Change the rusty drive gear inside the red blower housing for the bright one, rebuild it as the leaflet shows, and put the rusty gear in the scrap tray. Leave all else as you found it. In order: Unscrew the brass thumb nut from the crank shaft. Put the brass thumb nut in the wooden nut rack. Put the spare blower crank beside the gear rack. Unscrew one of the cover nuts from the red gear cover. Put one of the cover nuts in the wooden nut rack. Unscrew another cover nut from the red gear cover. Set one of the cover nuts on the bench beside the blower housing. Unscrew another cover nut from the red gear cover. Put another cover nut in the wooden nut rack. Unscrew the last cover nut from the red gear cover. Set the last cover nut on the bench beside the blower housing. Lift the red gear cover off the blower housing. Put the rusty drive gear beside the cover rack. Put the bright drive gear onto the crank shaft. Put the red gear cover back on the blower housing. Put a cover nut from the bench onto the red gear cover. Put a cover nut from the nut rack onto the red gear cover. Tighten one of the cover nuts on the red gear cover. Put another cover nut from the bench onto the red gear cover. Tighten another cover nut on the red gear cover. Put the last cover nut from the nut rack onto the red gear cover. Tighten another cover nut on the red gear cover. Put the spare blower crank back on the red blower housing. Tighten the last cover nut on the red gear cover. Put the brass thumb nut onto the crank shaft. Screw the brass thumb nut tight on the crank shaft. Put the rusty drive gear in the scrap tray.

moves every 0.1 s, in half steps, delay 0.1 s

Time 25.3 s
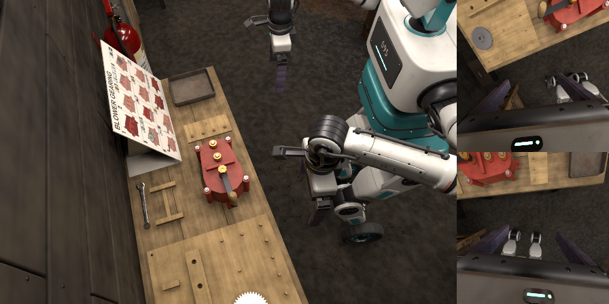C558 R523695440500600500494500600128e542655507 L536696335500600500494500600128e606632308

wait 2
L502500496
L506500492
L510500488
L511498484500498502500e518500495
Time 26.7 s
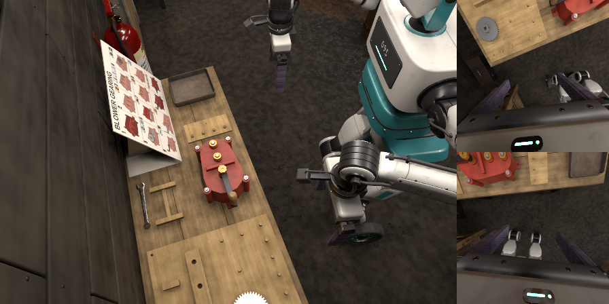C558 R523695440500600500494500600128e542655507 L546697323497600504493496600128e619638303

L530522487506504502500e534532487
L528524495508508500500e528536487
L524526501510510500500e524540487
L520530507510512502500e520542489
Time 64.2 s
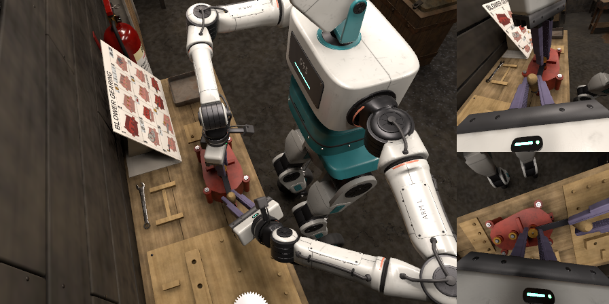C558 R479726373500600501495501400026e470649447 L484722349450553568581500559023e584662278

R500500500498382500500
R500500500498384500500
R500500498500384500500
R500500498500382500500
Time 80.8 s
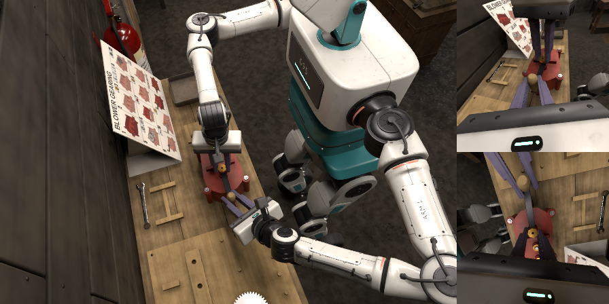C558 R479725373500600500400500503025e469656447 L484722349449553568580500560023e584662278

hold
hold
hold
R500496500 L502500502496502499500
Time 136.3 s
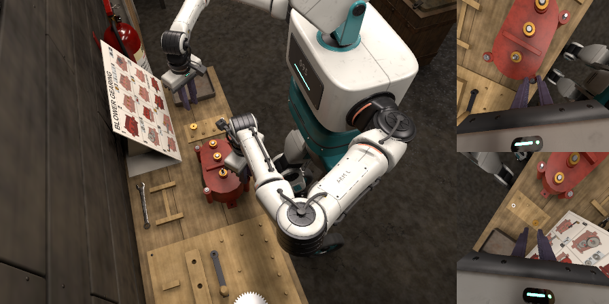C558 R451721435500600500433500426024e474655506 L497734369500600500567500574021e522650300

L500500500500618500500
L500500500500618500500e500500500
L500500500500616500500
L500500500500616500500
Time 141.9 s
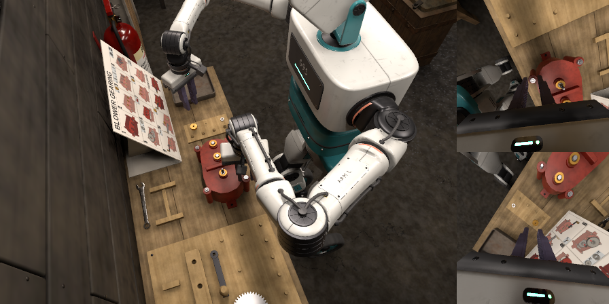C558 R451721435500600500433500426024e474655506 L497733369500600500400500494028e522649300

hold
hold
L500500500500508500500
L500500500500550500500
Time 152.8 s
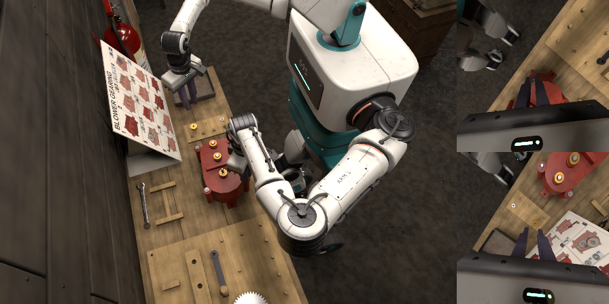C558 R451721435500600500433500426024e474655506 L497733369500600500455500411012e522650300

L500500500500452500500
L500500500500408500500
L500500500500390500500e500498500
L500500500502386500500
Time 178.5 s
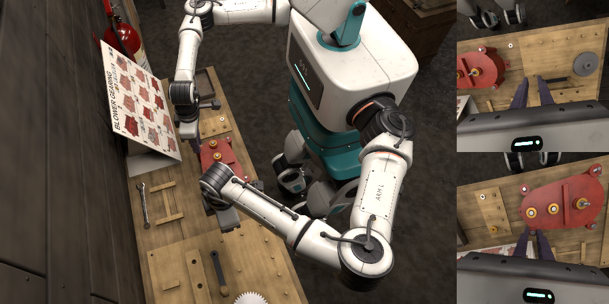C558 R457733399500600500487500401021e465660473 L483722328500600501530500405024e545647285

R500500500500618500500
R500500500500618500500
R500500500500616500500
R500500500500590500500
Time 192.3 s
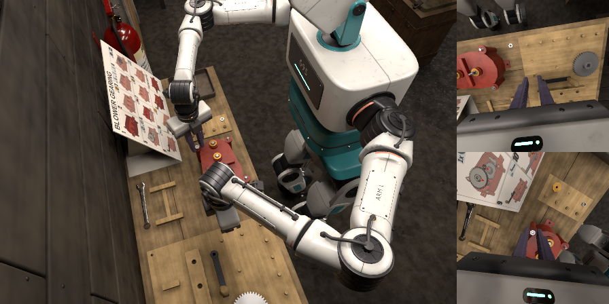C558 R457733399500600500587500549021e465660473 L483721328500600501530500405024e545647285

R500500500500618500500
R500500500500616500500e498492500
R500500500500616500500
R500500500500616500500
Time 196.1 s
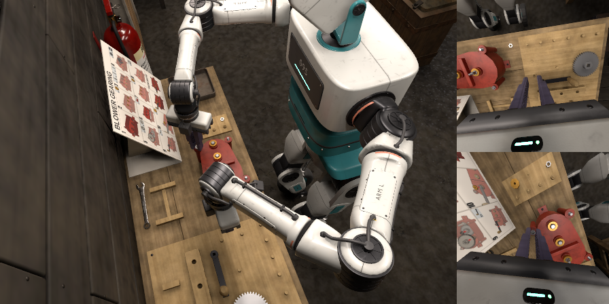C558 R456733399500600500598500480014e465660473 L483722327500600501530500405024e545647285

R500500500502382500500
R500500500500384500500e499492496
R500500500500384500500
R502500500500384500500
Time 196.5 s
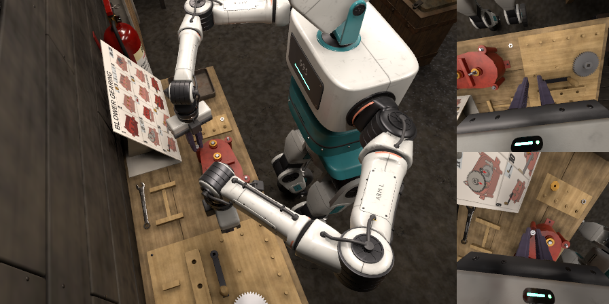C558 R456733399500600500578500563014e465659473 L483722328500600501530500405024e545647285

R502500500500384500500
R500500500500382500500
R500500500500382500500
R500500500500384500500
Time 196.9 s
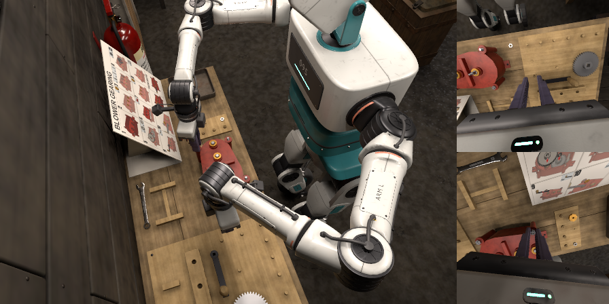C558 R456732399500600500500500600014e465659473 L483721328500600501530500405024e545647285

R500500500502384500500
R500500500502384500500
R500500500500382500500
R500500500500390500500
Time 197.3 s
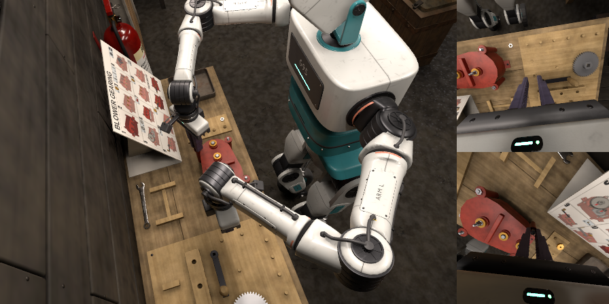C558 R456732399500600500423500564014e465660473 L483721328500600501530500405024e545647285

R500500500500432500500
hold
hold
R500500500500500500500
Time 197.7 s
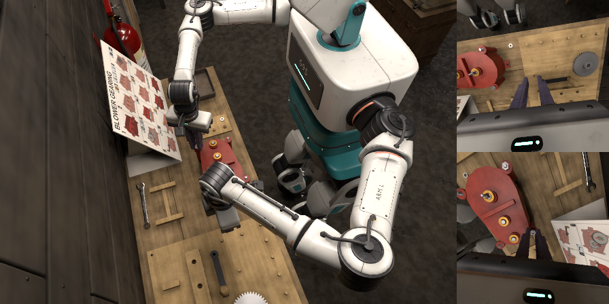C558 R456732399500600500404500527014e465660473 L483721328500600501530500405024e545647285

R502500500500500500514
R500500500500500500507
hold
hold
hold
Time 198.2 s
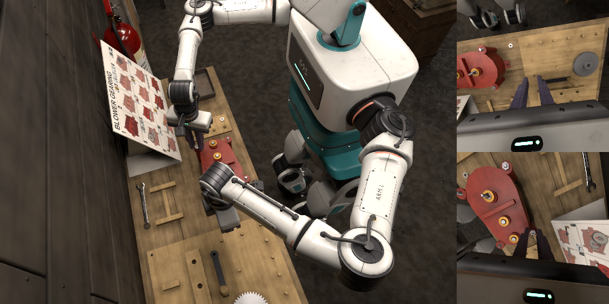C558 R456732399500600500404500527021e465660473 L483721328500600501530500405024e545647285

hold
R500500500500508500500
R500500500500548500500
R500500500500592500500
R500500500500614500500e498492500
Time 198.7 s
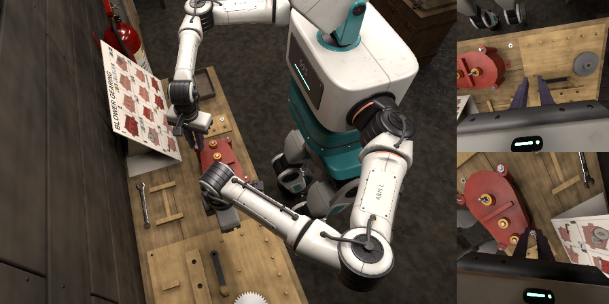C558 R456732399500600500409500542021e465660473 L483721328500600501530500405024e545647285

R500500500500618500500
R502498500500616500500
R502500500500616500500
R500500500500618500500
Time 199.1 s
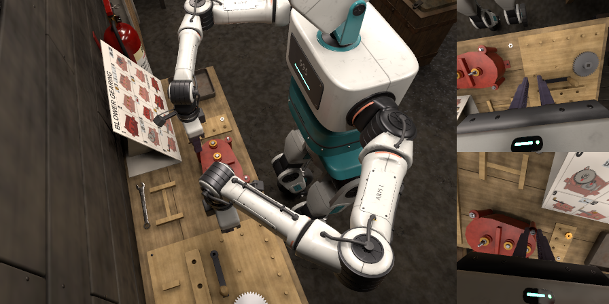C558 R457732399500600500473500596021e465659473 L483721327500600501530500405024e545647285

R500500500500618500500
R500500500500616500500
R500500500500616500500
R500500500498616500500
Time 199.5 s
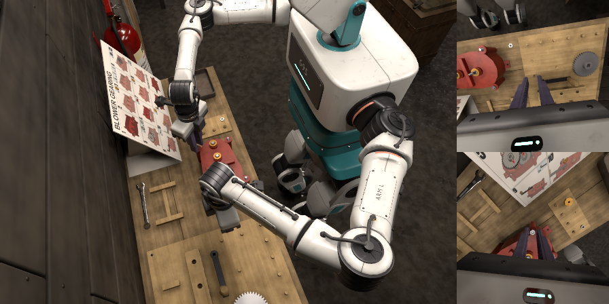C558 R457732399500600501558500582021e465659473 L483721328500600501530500405024e545647285

R500500500498616500500
R500500500500618500500e500494502
R500500500502618500500
R500500500500616500500
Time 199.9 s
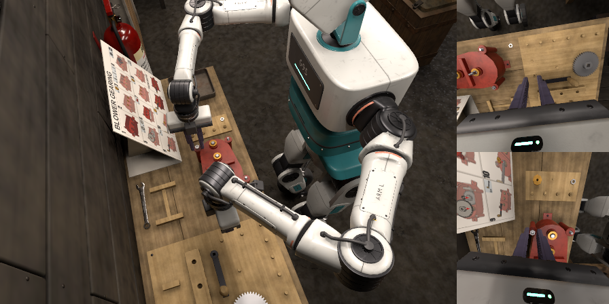C558 R457732399500600500600500507021e465659473 L483721328500600501530500405024e545647285

R500500500500616500500
R500500500500616500500
R500500500500616500500
R500500500500618500500
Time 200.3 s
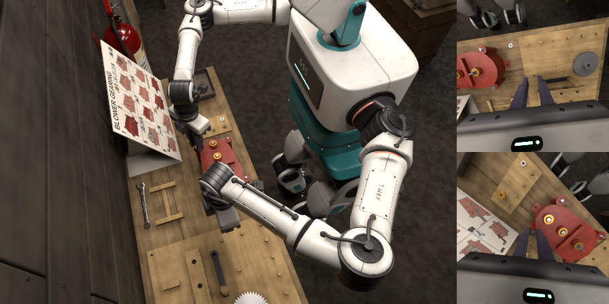C558 R457732399500600500569500427021e465659473 L483721328500600501530500405024e545647285

R500500500500618500500
R500500500500616500500
R500500500502616500500e498492498
R500500500502618500500
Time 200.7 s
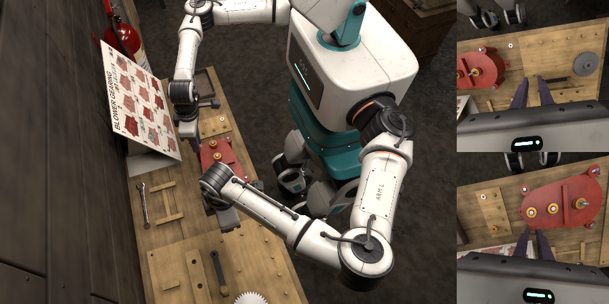C558 R457732399500600500487500401021e465660473 L483721328500600501530500405024e545647285

R500500500500618500500
R500500500500616500500
R500500500500608500500
R500500500500568500500
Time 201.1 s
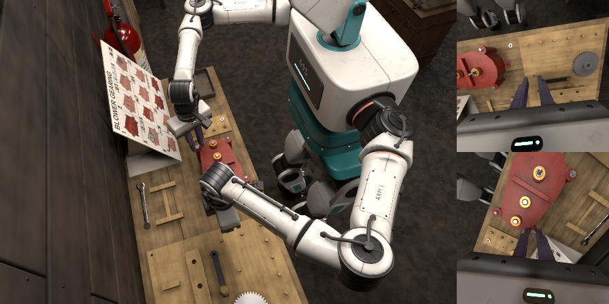C558 R457732399500600500415500447021e465659473 L483721328500600501530500405024e545647285

R500500500500524500500
hold
hold
R500500500500498500479
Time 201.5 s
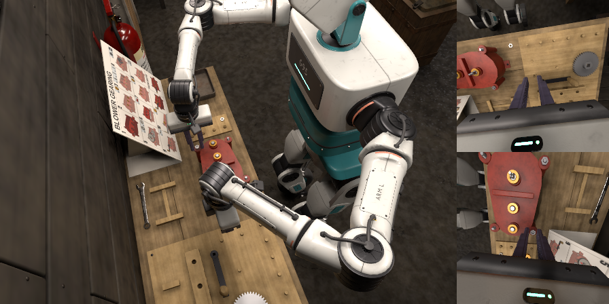C558 R457732399500600500403500476021e465659473 L483721328500600501530500405024e545647285

hold
R500500500500500500500
hold
R500500500500492500500
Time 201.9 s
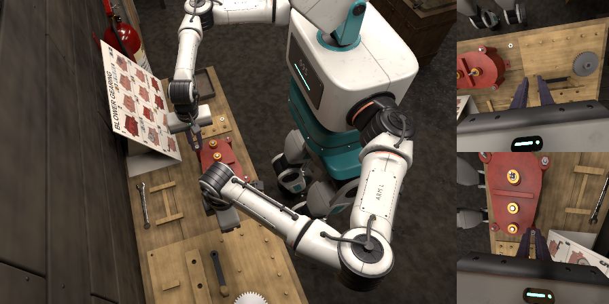C558 R456732399500600500403500475012e465659473 L483721327500600501530500405024e545647285

R500500500500450500500
R500500500500408500500
R502500500500388500500
R502500500500384500500
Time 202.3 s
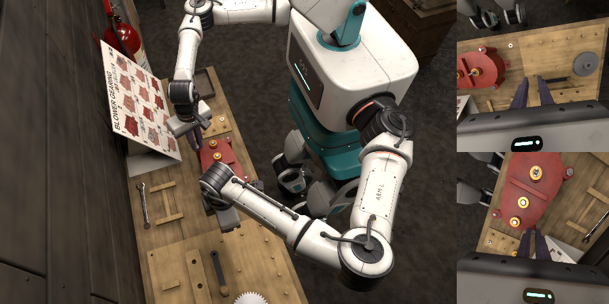C558 R456732399500600500425500434012e465659473 L483721328500600501530500405024e545647285

R502500500500382500500
R502500500500382500500
R500500500500384500500
R502502500500384500500
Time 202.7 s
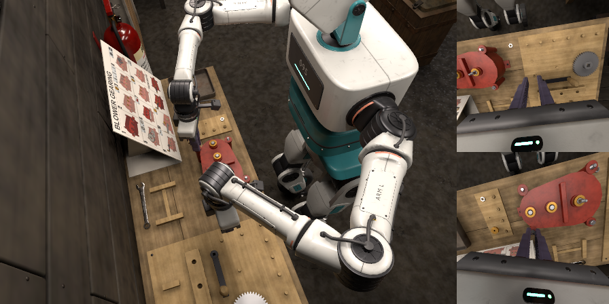C558 R456732399500600500504500400012e465660473 L483722328500600501530500405024e545647285

R502502500500384500500e499494496
R502502500500382500500
R502502500500382500500
R502502500500384500500
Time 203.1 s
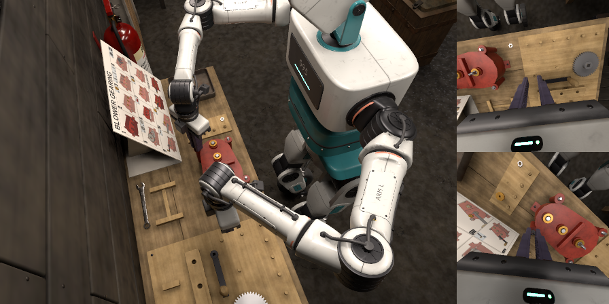C558 R456732399500600500580500440012e465659473 L483722327500600501530500405024e545647285

R502502500502384500500
R502502500502382500500
R502502500500382498500
R502502500500384498500
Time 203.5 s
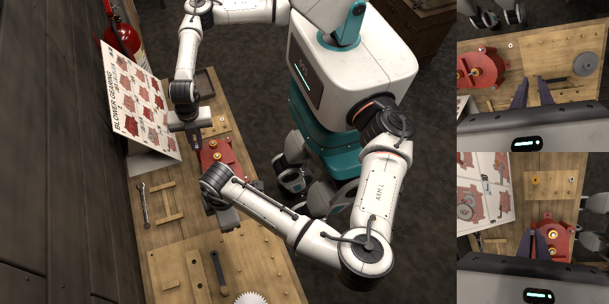C558 R456732399499600500597501524012e465659473 L483721328500600501530500405024e545647285

R502502500500384500500
R500502500500382500500
R500502500502382500500
R500502500502384500500
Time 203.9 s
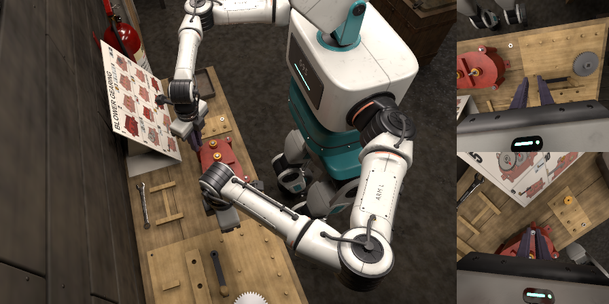C558 R456732399500600500543500590012e465660473 L483721328500600501530500405024e545647285

R500502500500384498500
R500502500500384498500e500494502
R500502500500384500500
R500502500500382500500
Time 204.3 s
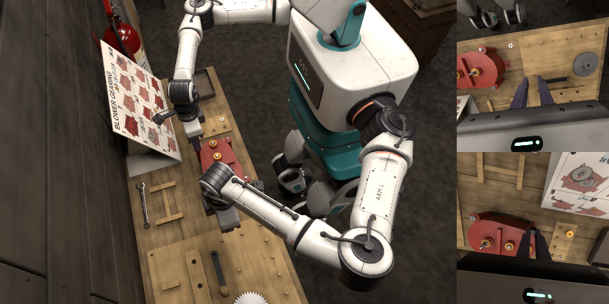C558 R456732399500600500458500591012e465659473 L483721328500600501530500405024e545647285

R500502500500382500500
R500502500500392500500
R500502500500432500500
hold
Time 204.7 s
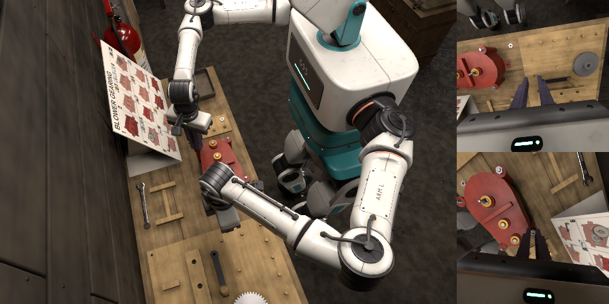C558 R456732399500600500405500531012e465659473 L483721328500600501530500405024e545647285

hold
hold
R500502500500500500514
R500502500500500500509
hold
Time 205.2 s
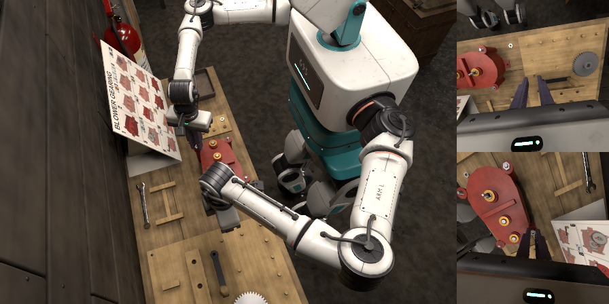C558 R456732399500600500403500526012e465659473 L483721328500600501530500405024e545647285

hold
R500502500
hold
R500500500500528500500
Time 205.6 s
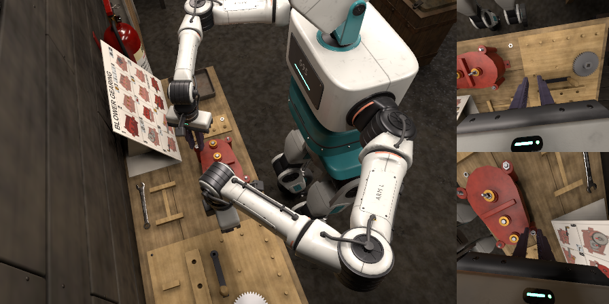C558 R457732399500600500404500526021e465659473 L483721328500600501530500405024e545647285

R500500500500574500500
R500500500500604500500
R500498500500614500500
R500498500500614500500
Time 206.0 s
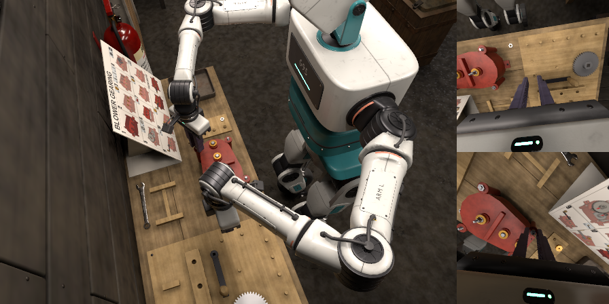C558 R457732399500600500434500575021e465660473 L483721328500600501530500405024e545647285

R500500500500614500500e500494502
R500500500500616500500
R500500500500616500500
R500500500500614500500
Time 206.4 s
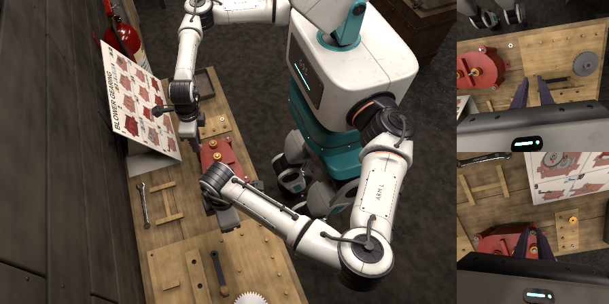C558 R457732399500600500515500599021e465659473 L483721328500600501530500405024e545647285

R500500500500614500500
R500500500500616500500
R500500500500616500500
R500500500500614500500
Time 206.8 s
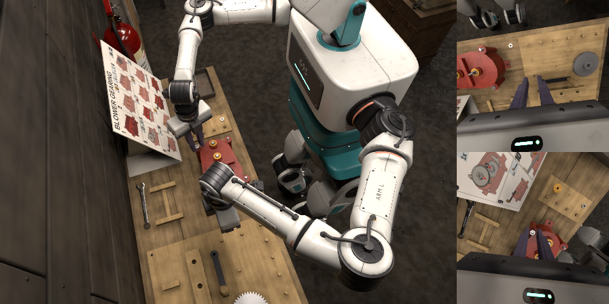C558 R457732399500600500585500552021e465659473 L483721328500600501530500405024e545647285

R500500500500614500500
R500500500500616500500e500494502
R498500500500616500500
R500500500500614502500
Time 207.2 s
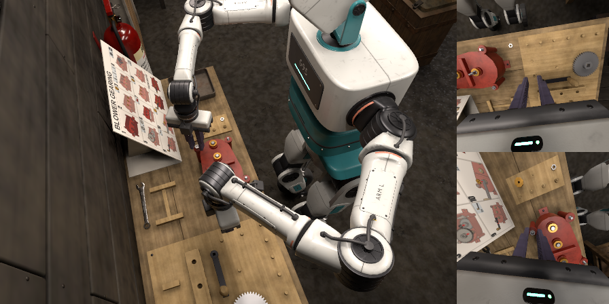C558 R457732399500600500595500468021e465659473 L483721328500600501530500405024e545647285

R502502500500614500500
R500500500500616500500
R498500500500616500500
R500500500500614500500
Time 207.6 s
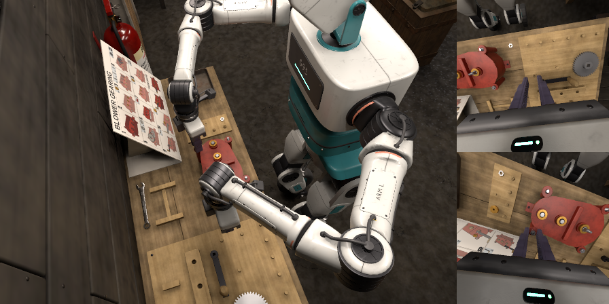C558 R457732399500600500536500407021e465659473 L483721328500600501530500405024e545647285

R500500500500614500500
R500500500500616500500e499494496
R500500500500616500500
R500500500500588500500
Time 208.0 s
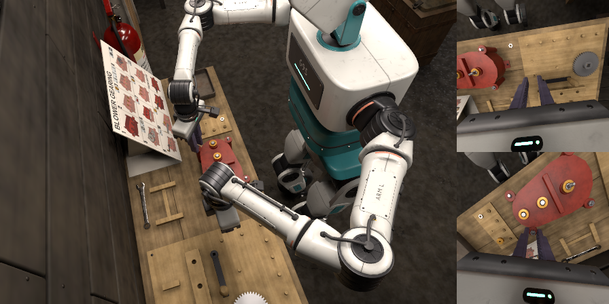C558 R456732399500600500452500412021e465659473 L483722328500600501530500405024e545647285

R500500500500542500500
hold
hold
R500500500500500500479
hold
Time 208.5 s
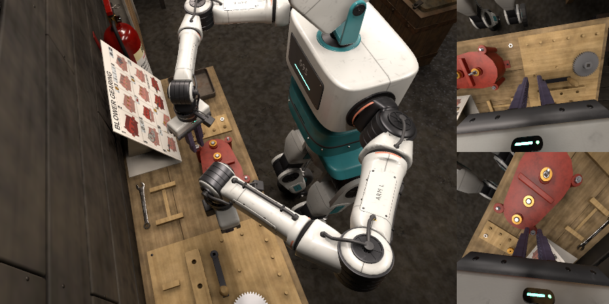C558 R456732399500600500428500430021e465659473 L483721328500600501530500405024e545647285

hold
hold
R502500500
hold
R502500500500492500500
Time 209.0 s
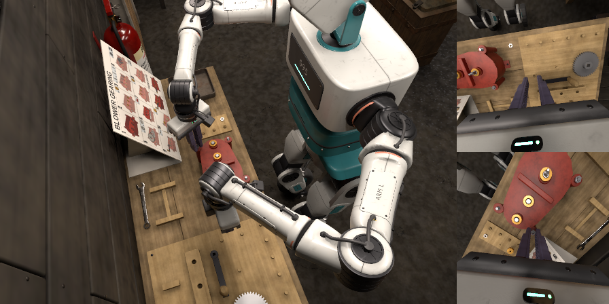C558 R456732399500600500428500430012e465659473 L483721327500600501530500405024e545647285

R502500500500450500500
R502500500502406500500
R502500500502386500500
R502500500500382498500
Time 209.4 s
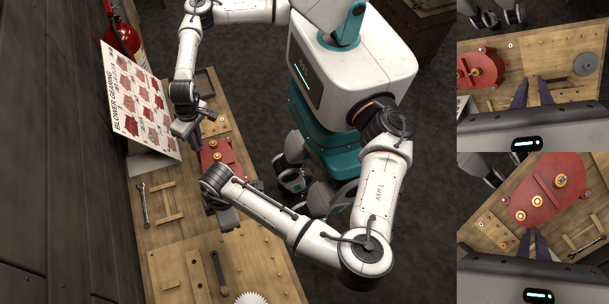C558 R456732399499600500458500409012e465659473 L483722328500600501530500405024e545647285

R502500500500382498500
R502500500500384500500
R502498500500384500500
R502498500500384500500
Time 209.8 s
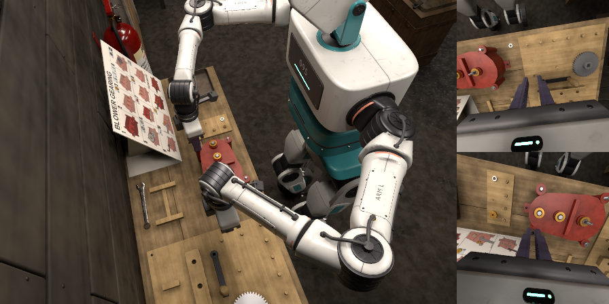C558 R456732399500600500543500410012e465660473 L483722327500600501530500405024e545647285

R502498500500384500500
R502498500500382500500
R502498500502382500500
R502498500502384500500e499492496
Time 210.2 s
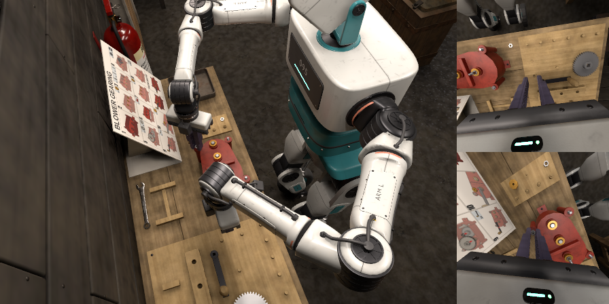C558 R456732398500600500597500476012e465660473 L483722327500600501530500405024e545647285

R502498500500384498500
R502498500500384498500
R502498500500384500500
R502498500500382500500
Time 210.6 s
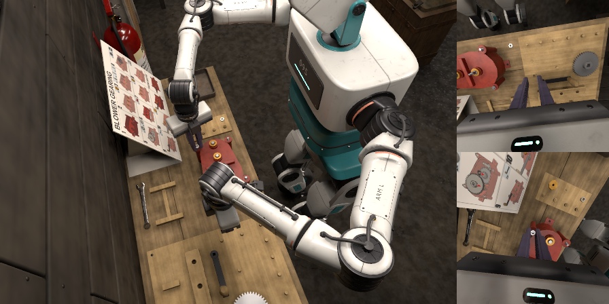C558 R457732398500600500580500560012e465659473 L483722327500600501530500405024e545647285

R502498500500382500500
R500498500502384500500
R500500500502384500500
R500500500500392500500
